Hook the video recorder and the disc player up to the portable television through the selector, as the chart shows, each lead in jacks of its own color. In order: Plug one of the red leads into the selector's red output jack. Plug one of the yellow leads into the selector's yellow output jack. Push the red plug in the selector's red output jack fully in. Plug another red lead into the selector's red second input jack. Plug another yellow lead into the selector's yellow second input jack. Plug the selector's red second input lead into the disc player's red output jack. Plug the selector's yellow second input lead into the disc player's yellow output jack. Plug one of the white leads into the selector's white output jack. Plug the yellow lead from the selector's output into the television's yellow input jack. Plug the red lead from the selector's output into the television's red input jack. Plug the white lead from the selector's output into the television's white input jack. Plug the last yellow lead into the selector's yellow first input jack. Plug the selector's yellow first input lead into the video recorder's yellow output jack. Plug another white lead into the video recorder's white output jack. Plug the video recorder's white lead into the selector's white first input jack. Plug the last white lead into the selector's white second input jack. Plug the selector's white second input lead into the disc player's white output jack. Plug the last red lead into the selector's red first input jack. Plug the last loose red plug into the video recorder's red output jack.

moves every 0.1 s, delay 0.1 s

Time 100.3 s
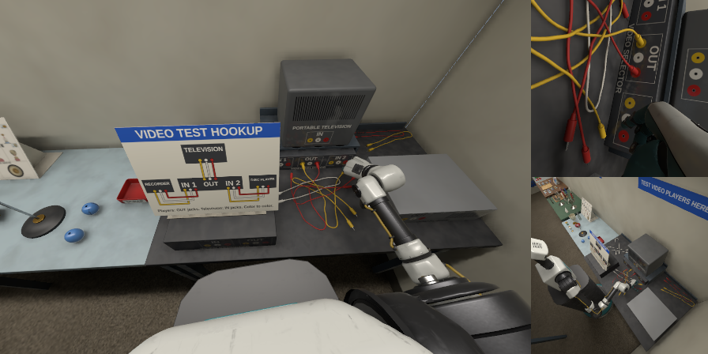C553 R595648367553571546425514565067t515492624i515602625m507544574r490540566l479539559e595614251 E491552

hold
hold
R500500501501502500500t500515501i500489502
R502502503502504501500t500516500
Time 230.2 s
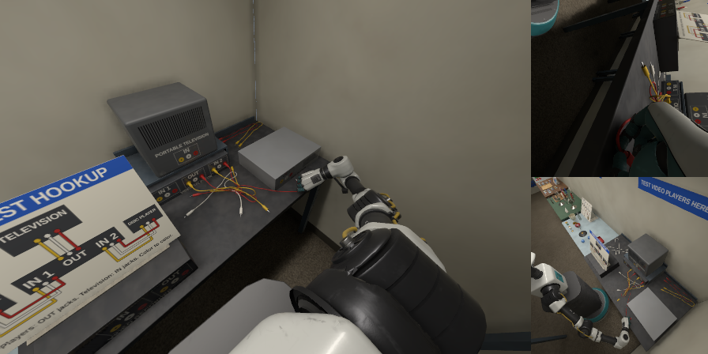C546 R544668393465580550419501442000t516538606i519553607m507545563r490543555l478542550e572602314 E462545

hold
R499497498
hold
hold
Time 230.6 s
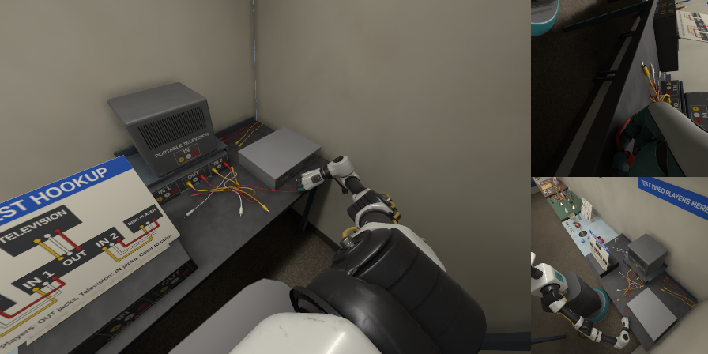C546 R544668393465580550419501442000t516538606i519553607m507545563r490543555l478542550e572602314 E462545

hold
hold
hold
hold
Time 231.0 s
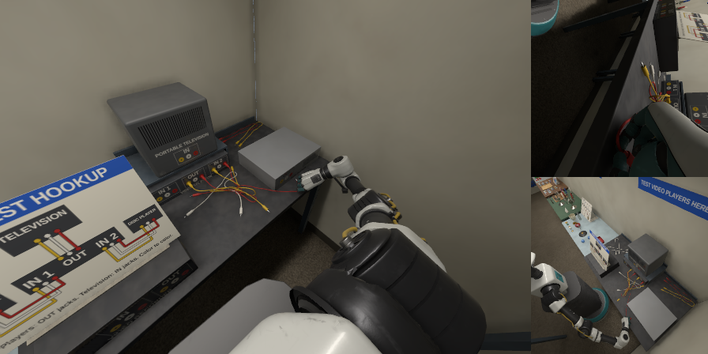C546 R544667393465580550419501442000t516538606i519553607m507545563r490543555l478542550e572602314 E462545

hold
hold
hold
R499499498l500500501
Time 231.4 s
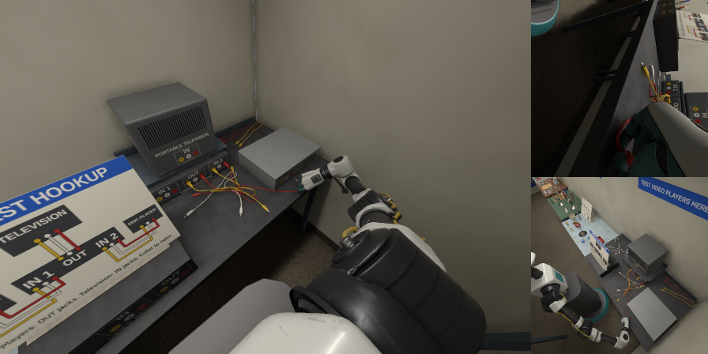C546 R544667393465580550419501442000t516538606i519553607m507545563r490543555l478542550e572602314 E462545

R499500498t501501499i500500499m500500502r500499502
Rt501495501i499508500m500499505r500498506l501498505
Rt501491501i498512500m499499509r501497507l501499505
Rt500491501i498511500m499499506r500499507l501499504
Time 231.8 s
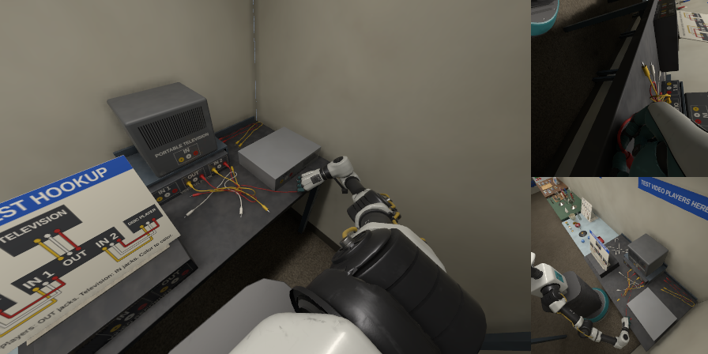C546 R544668393465580550419501442000t517537606i519555607m507544565r490542558l478541552e572602314 E462545

Rt500493501i499508500
Rt500496500i499502500m500500502r500500502l500500502
Rm500500503r500500502l500500502
Ri500499500
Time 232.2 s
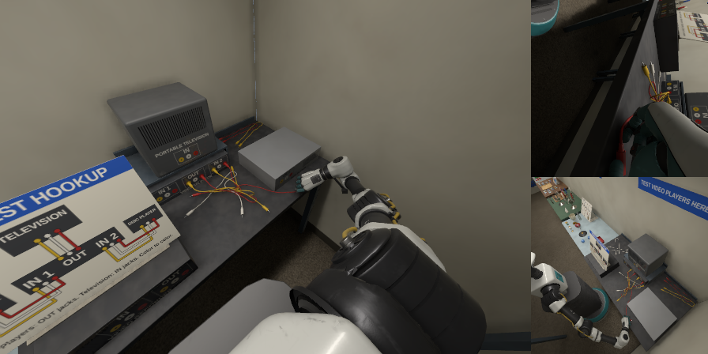C546 R544668393465580550419501442013t517527607i517567607m506543571r490540565l478540557e572602314 E462545

Rt500501500l500500501
Rt500503499i500497499l501499501
Rt501505498i501495498m500500497r500500497l501500498
Ri501496499
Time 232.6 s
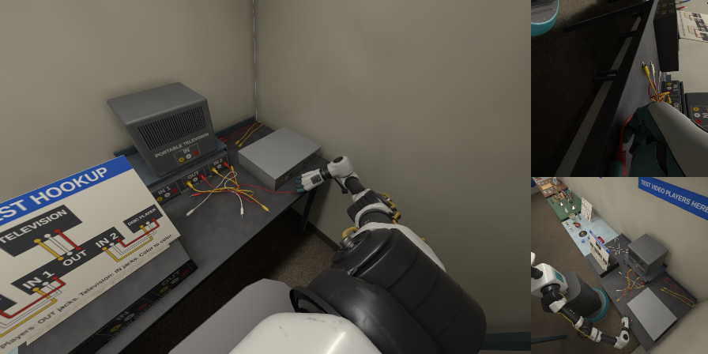C546 R544668393465580550419501442012t517528606i517566607m506543574r490540566l478540559e572602314 E462545

R500495498t500499501i500501501m500501502r500500501l500500501
R502486496i499503502m500500502r500500502l500500502
R505475494m500500502
R505469492m500500501l500500501
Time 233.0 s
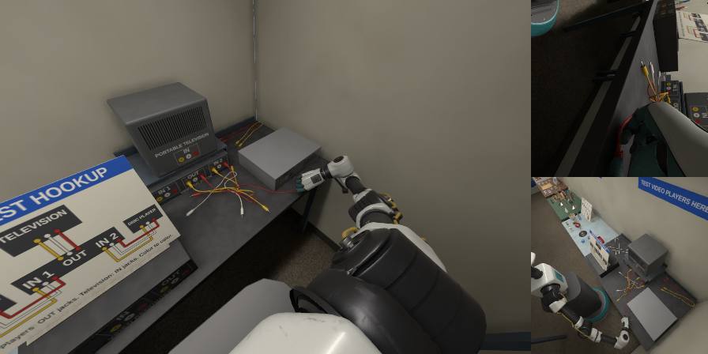C546 R545666392465580550419501442010t518529606i518565608m506543573r490540566l479539558e573601313 E462545

R504471493
R501482495
hold
hold
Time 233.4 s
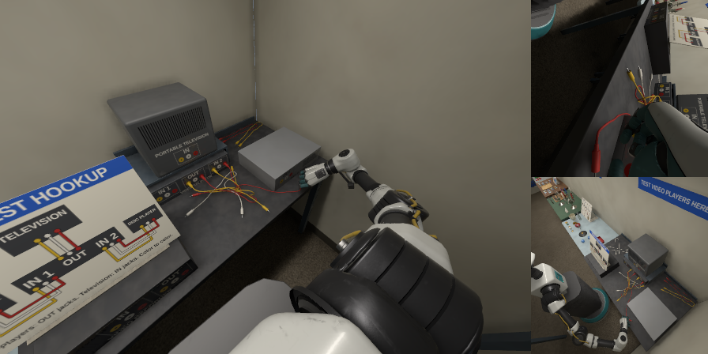C546 R546657391465580550419501442011t517529606i517566608m506543574r490540566l479539559e583596310 E462545

R499498499
hold
hold
Rt501497505i499505506
Rt500485514i497517515
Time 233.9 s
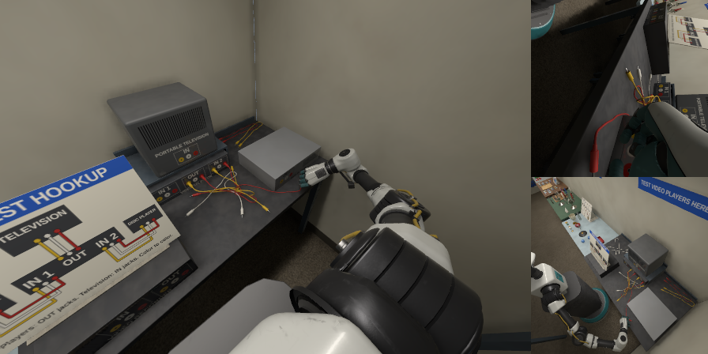C546 R546656390465580550419501442011t517529606i517566608m506543574r490540566l479539559e583596309 E462545

Rt499471517i497531515
Rt498467511i499529508
Rt499476503i501516501
Rt498488498i501508498
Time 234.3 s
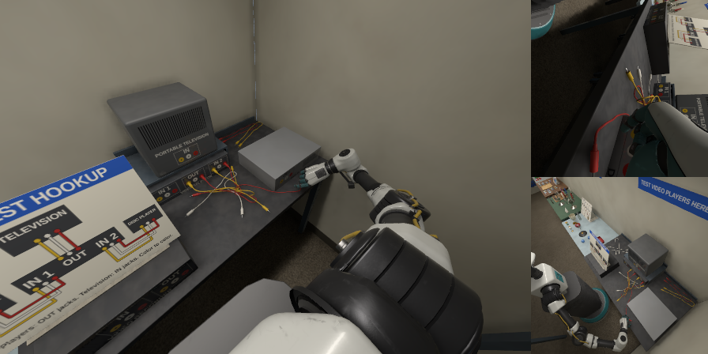C546 R546656390465580550419501442056t517500625i514598625m506543574r490540566l479539559e583596309 E462545

Ri501504499
hold
Rt500499500
hold
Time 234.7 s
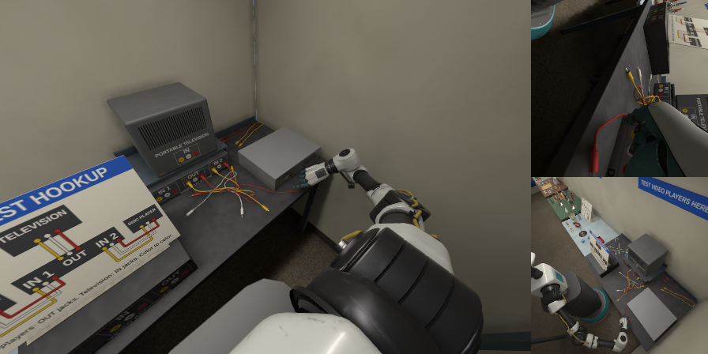C546 R546656390465580550419501442071t515488623i515606624m506543574r490540566l479539559e583596309 E462545

hold
R499498502502503499500t500516502i500489502
R498499506504507499500t500512502
R497498508505511499500t500513500i500487500
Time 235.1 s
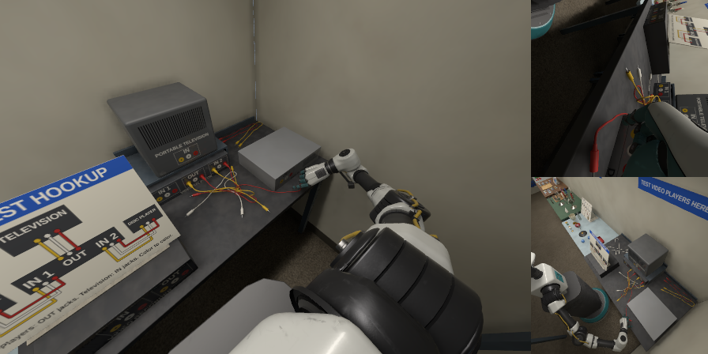C546 R546656391466579550418501443066t515492624i515602625m506543574r490540566l479539559e583596309 E462545

R496497508505514500500t500509499i500489499
R496497508506516500500t500509500i500489500
R495497507506517501500t500513500i500487500
R495498504504518501500t500512500i500487500
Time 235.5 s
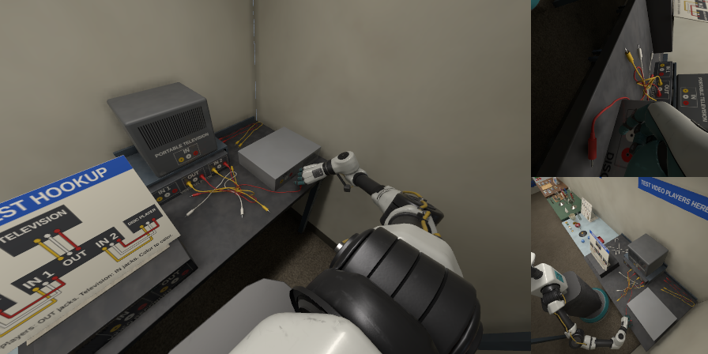C546 R545656395476576561409505458042t515508624i515585625m506543574r490540566l479539559e588594305 E462545

R496498501503518502500t500509500i500488500
R497499497501518503500t500508500i500489500
R498501494500519503500t500509500i500496500
R499502493499517502500t500508500i499495500
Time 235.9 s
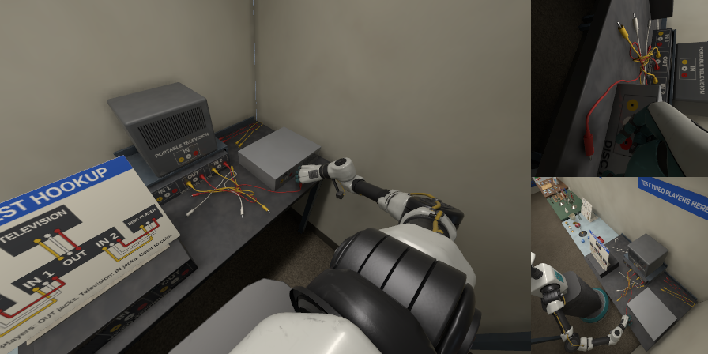C546 R545656396491573568402504482021t515520625i516570625m506543574r490540566l479539559e594590301 E462545

R499503492499515502500t500504500
R500503492498512502500t500502499i500497499
R500502493498509501500t501510497i502490497m500500498r500500498l500500499
R500500496t500501500i500499500m500501500r500500501l500499500
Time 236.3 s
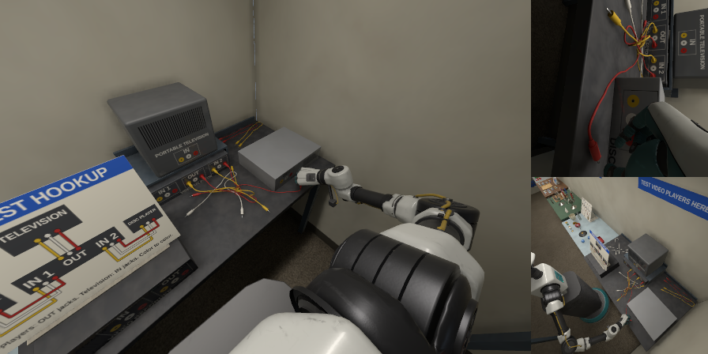C546 R545658394503574567400501503012t515528624i515565625m506543574r490540566l479539559e597586298 E462545

R499499498i499502501m500500501r500500501
Rr500500501l500500501
hold
hold
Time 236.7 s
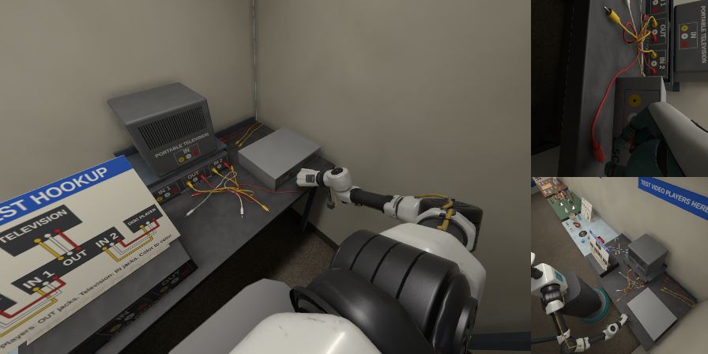C546 R545659393505575566400501507010t515529624i515564625m506543575r490540566l478539560e598586298 E462545

R500504500500503500500
R500510500501505500500
R499514500
R499513499
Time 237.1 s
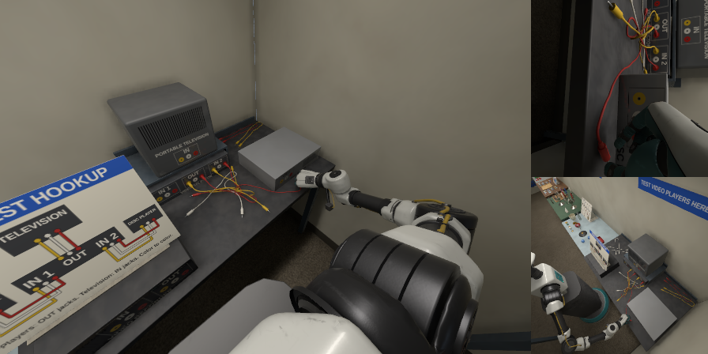C546 R546662393508575566401500511010t515529624i515564625m506543575r490540566l478539560e597589297 E462545

R499509499
hold
hold
R499498500
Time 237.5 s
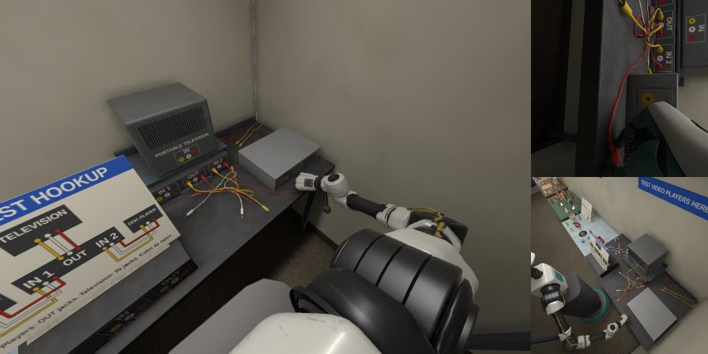C546 R545665393508574566401500512010t515529624i515564625m506543575r490540566l478539560e594595295 E462545

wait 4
R499498501
hold
hold
R500499499
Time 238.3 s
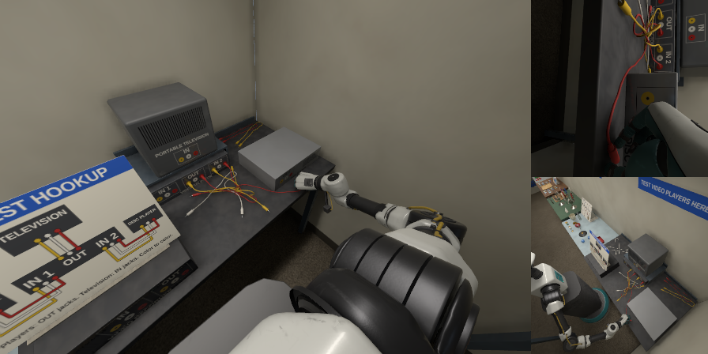C546 R545665394508574566401500512010t515529624i515564625m506543575r490540566l478539560e594595295 E462545

hold
hold
R499499500t500506500i500496500
R499500500
Rt500506500i500495500
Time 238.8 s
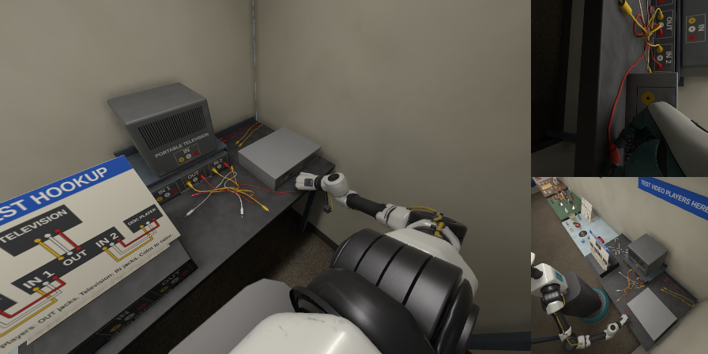C546 R546665393508574566401500512009t515530625i515564625m506543575r490540566l478539560e594595295 E462545

Rt501505500i501495500
Rt501505500i501494500
R500500500499501500500t500503500i501493500
Rt501504498i501495498m500500499
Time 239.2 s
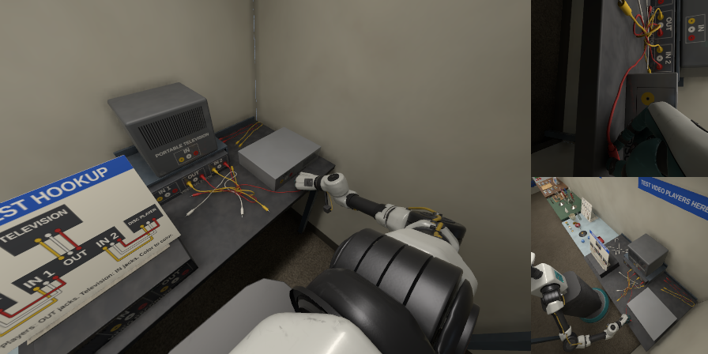C546 R545665394508574566401500511001t515536625i515560626m506543575r490540566l478539560e594595295 E462545

Rt501509496i502491496m500500497r500500498l501500498
Rt502514495i503486494r500500497
Rm500500497r500500497l501500497
Rt501512496i502486495m500500497r500500497
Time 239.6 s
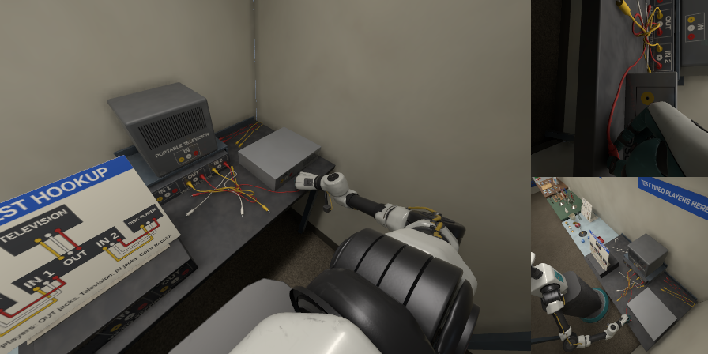C546 R545665394508575566401500512000t515537624i516559626m506543572r490540565l479539558e594595295 E462545

R501498499500498499500m500500497r500500497l501500497
R501495499500494498500m500500497r500500497
R500490499499489498500
R499486499499486498500t501507498i502490497m500500497r500501497l500500498
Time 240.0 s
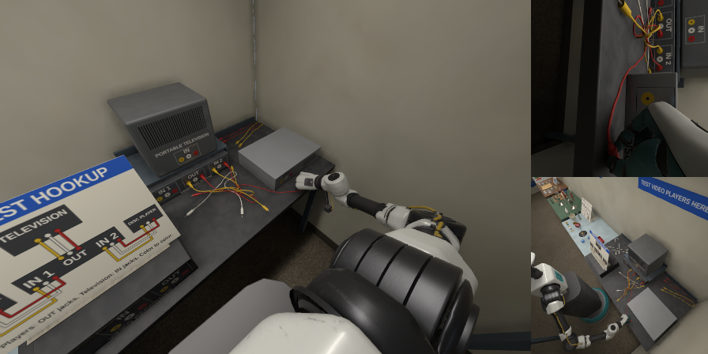C546 R546664394506575566400501509000t515538624i516559626m506544569r490540561l479539555e594595296 E462545

R498484500500483497500t500504499i501493498m500500497
R496485501501481496500l500501499
R496487502501480496500m500501499r499502499
R496490502502480496500i501494498l500501500
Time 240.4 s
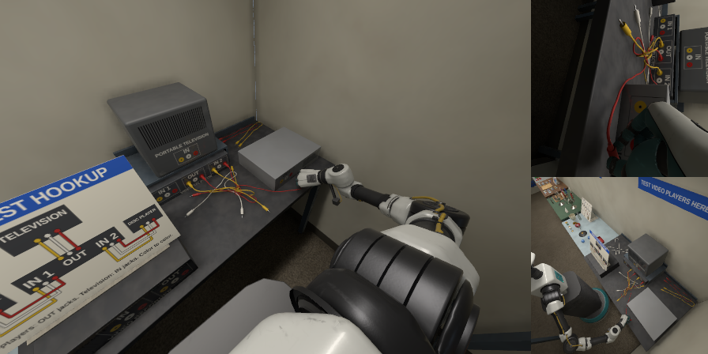C546 R544659394494575566401505486000t515536624i516559626m506544565r490541558l479540553e594590300 E462545

R497492501501480496500t500506498i501493498r500501500
R497493499501479496500i501494498m500500501
R498493498500479496500
R499494498499480496500
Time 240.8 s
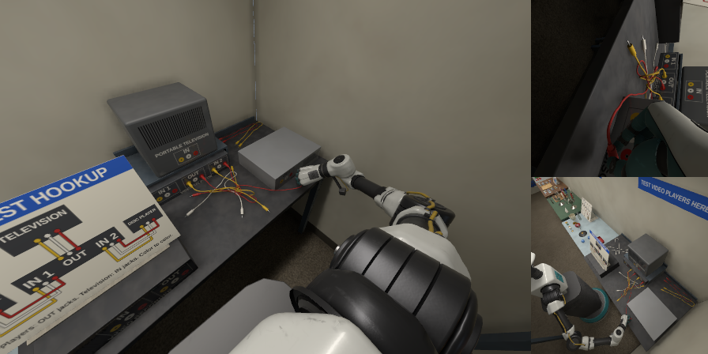C546 R543657394480574564409510459000t515537624i516559626m506545565r490542558l479541553e590592304 E462545

R500494500499481496500i501493498
R500496502499483497500t500505499
R500497503500486498500
R498498502500490499500
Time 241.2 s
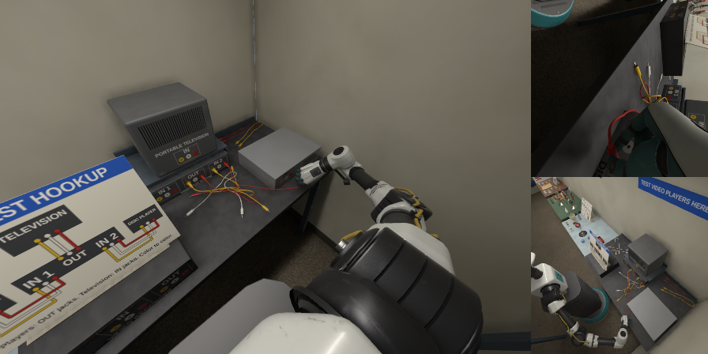C546 R543655394467576557424514437000t515537624i516559626m506545566r490542558l479541553e582595310 E462545

R498498500500494500500
hold
hold
R499498499500500499500
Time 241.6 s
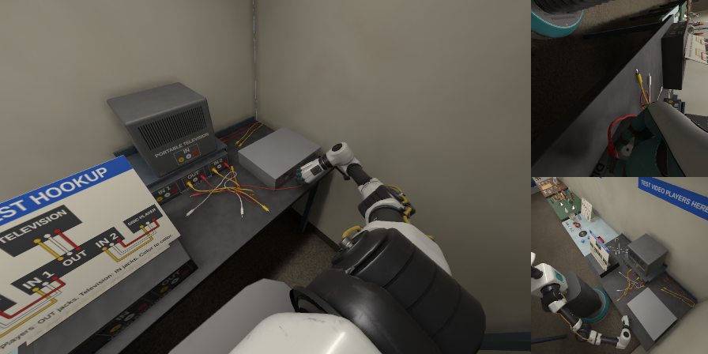C546 R542655395462576553430514430000t515537624i516559626m506545566r490542558l479541553e577596314 E462545

hold
hold
R500498498
hold
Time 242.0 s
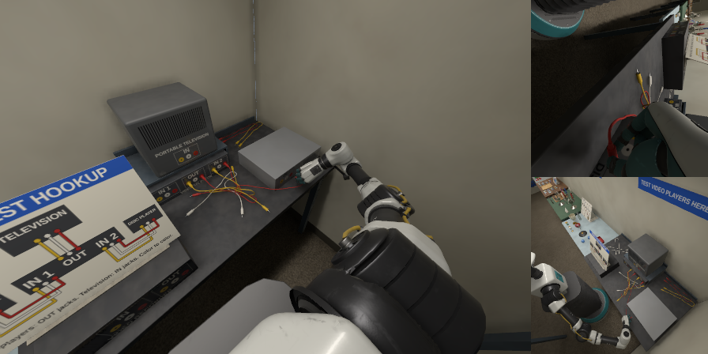C546 R542655395462576553430515430000t515537624i516559626m506545566r490542558l479541553e577596314 E462545

hold
R497498500
R496498500
R495498501
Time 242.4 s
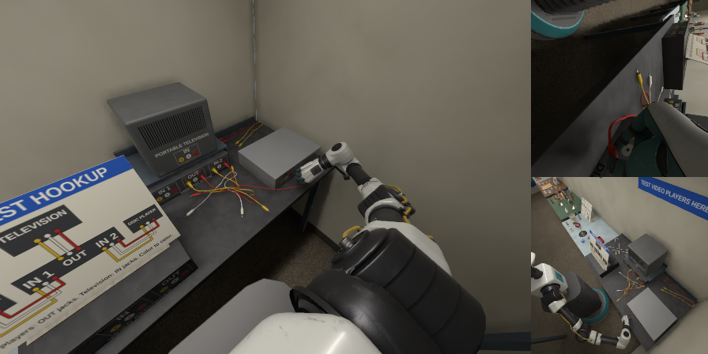C546 R542655395463576553430515430000t515537624i516559626m506545566r490542558l479541553e577596314 E462545

R496498500
R496498500
R496498500
R497498501
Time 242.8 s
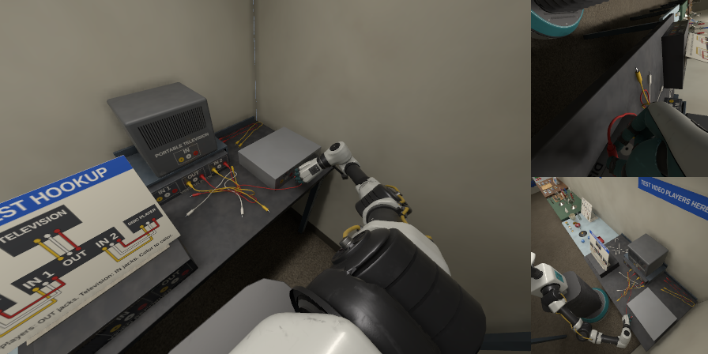C546 R540655396463576553430515430000t515537624i516559626m506545566r490542558l479541553e576597315 E462545

R497498500
R497498500
R497498500
R497498501
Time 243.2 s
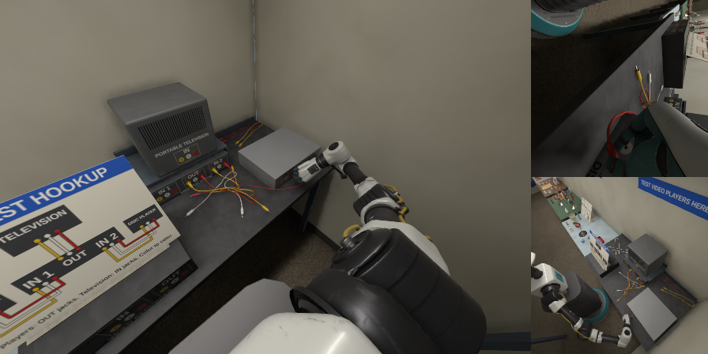C546 R539655397463576553430515430000t515537624i516559626m506545566r490542558l479541553e575597316 E462545

R497498501
R497498501
R497498500
R497498500
